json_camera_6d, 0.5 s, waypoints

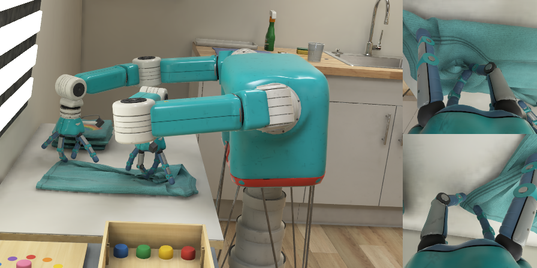R -396 69 1747, -9 95 28, -44 22 -87, 23, tips 0 -18 123, 97 0 108, 0 18 123, -96 0 108. L -147 113 1618, -8 96 27, -58 18 -79, 0, tips 0 7 121, 83 0 119, 0 -4 118, -75 0 122. Base. Camera 1343, 8 -96 -28
{"right": {"position": [-0.396, 0.069, 1.747], "rotation": [0.895, 0.199, -0.399, -0.438, 0.220, -0.872], "gripper": 0.023, "thumb": [0.000, -0.018, 0.123], "index": [0.097, 0.000, 0.108], "middle": [0.000, 0.018, 0.123], "ring": [-0.096, 0.000, 0.108]}, "left": {"position": [-0.147, 0.113, 1.618], "rotation": [0.808, 0.222, -0.546, -0.584, 0.175, -0.793], "gripper": 0.000, "thumb": [0.000, 0.007, 0.121], "index": [0.083, 0.000, 0.119], "middle": [0.000, -0.004, 0.118], "ring": [-0.075, 0.000, 0.122]}, "base": [0.000, 0.000, 0.000]}

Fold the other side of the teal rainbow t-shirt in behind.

{"right": {"position": [-0.397, 0.081, 1.750], "rotation": [0.896, 0.198, -0.397, -0.435, 0.221, -0.873], "gripper": 0.028, "thumb": [0.000, -0.019, 0.123], "index": [0.096, 0.000, 0.107], "middle": [0.000, 0.024, 0.126], "ring": [-0.097, 0.000, 0.108]}, "left": {"position": [-0.147, 0.112, 1.618], "rotation": [0.808, 0.222, -0.546, -0.584, 0.175, -0.793], "gripper": 0.000, "thumb": [0.000, -0.017, 0.102], "index": [0.085, 0.000, 0.117], "middle": [0.000, 0.025, 0.092], "ring": [-0.075, 0.000, 0.122]}, "base": [0.000, 0.000, 0.000]}
